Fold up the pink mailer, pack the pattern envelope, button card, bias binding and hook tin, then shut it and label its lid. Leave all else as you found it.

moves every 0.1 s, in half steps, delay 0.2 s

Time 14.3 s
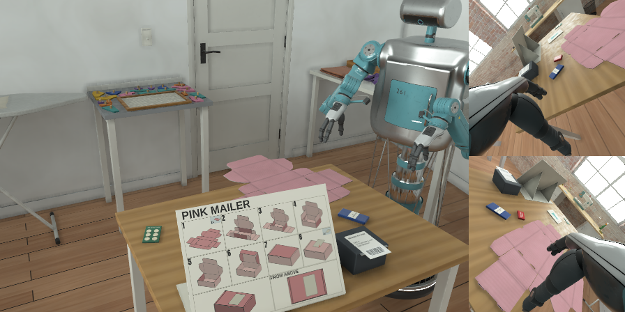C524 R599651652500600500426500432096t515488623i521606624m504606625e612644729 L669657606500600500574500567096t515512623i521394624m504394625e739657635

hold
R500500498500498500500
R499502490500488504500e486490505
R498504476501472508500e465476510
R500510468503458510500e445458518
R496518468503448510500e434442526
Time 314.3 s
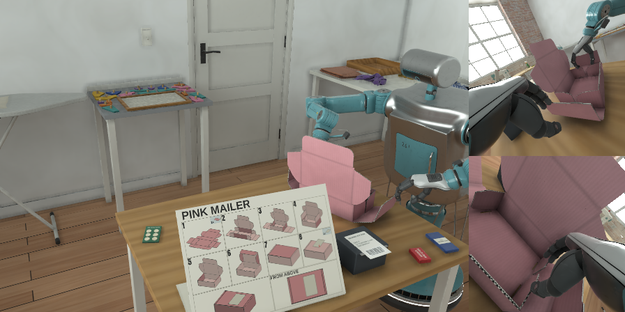C524 R576676615499600499442499419054t515512624i521583625m504580625e590637709 L641667552466588533594533506040t515481624i521426625m504426625e749639537

L490552505518480503500
L494528504508490501500
hold
hold
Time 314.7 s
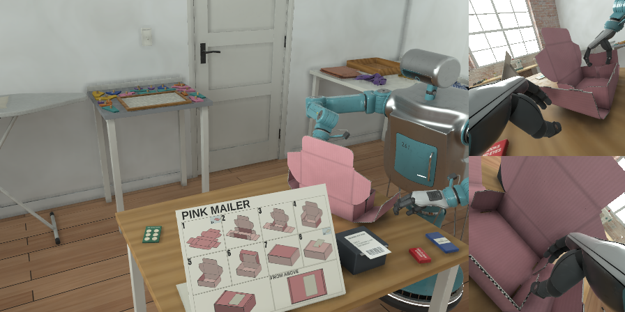C524 R576676615499600499442499419055t515512624i521584625m504580624e590637709 L639679553458581541590534526040t515481624i521426625m504426625e753640538

hold
R500514502504500496500
R500514502506500494500e500494494
R500516502508500493500
R500516502508500493500
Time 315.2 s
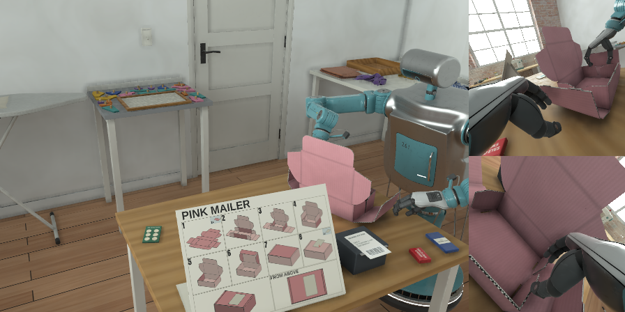C524 R576676615501600500442500419055t515512624i521584625m504580624e590637708 L639679553458581541590534527040t515481624i521426625m504426625e753640538

hold
hold
L483506511
R500516502504500498500 L469510522498504502500e474520494
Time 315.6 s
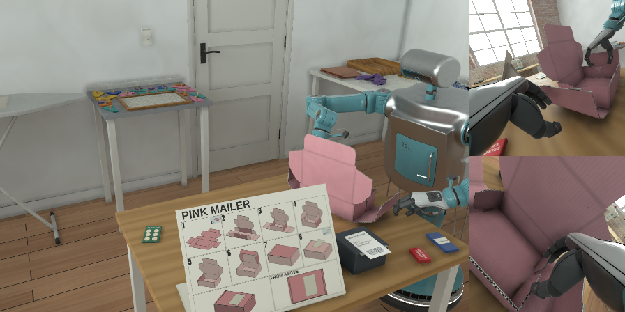C524 R576676616503600503442504419055t515511624i521584625m504580624e590636707 L639679553458581541590534526040t515481624i521426625m504426625e753640538

L467504522497512510500e472518494
R500516500504500496500 L475496516493520516500
L479494509489522519500
L482494507489522521500
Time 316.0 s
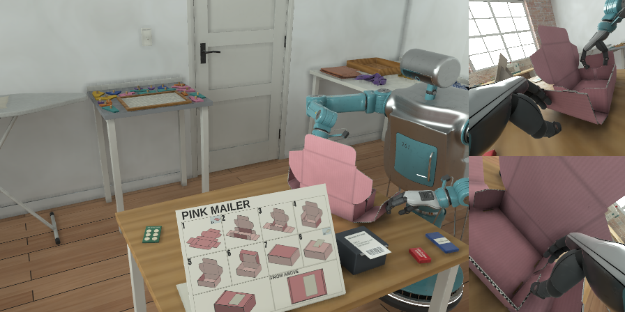C524 R576676616504600504442505419055t515511624i521584625m504580624e590635707 L634680557456580541590539520040t515481624i521426625m504426625e748643537

L482494507489524521500i501500500
L482496505489524521500
L480498505489522521500i501499500
L482498505487522523500
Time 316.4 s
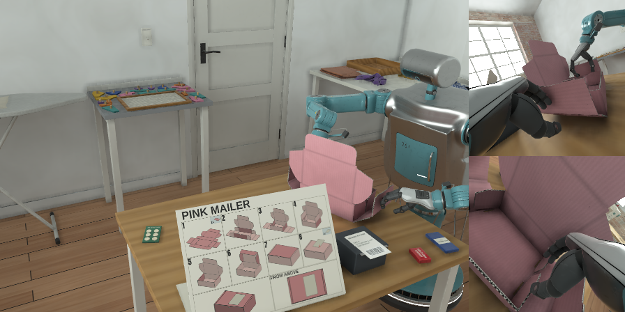C524 R576676616505600504442506419055t515511624i521584625m504579624e590635706 L630678559452576543585552502039t515481624i521427625m504426625e745649538

L480498507487522523500
L480500507487522521500i500499500
L478502507487520521500
L478502507487520521500
